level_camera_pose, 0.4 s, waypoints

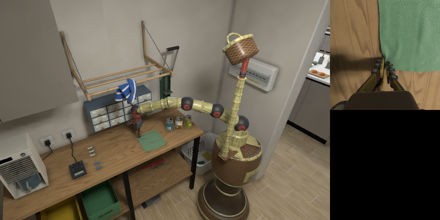R -237 1208 1336, 1 100 0, 54 0 -84, 4. Camera 2130, 0 57 82, 100 0 0
R441802584501600500554500416004

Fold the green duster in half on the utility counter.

R445790576500600500554500416000
